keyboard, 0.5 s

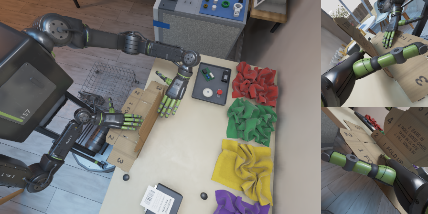R -202 853 252, 25 97 1, 97 -25 3, 96, tips 122 1 32, 28 143 97, 6 155 100, -16 145 96, -38 124 84. L 38 742 332, -7 99 -12, 51 14 85, 96, tips 122 -2 33, 24 -146 94, 5 -153 102, -18 -145 97, -39 -124 84. Base. Camera 1615, -1 93 37, 100 1 0

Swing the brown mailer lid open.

R> index -1 0 1 middle -2 -1 1 ring 1 -3 6 L> a66 f18 w9 e1 index 12 -2 -5
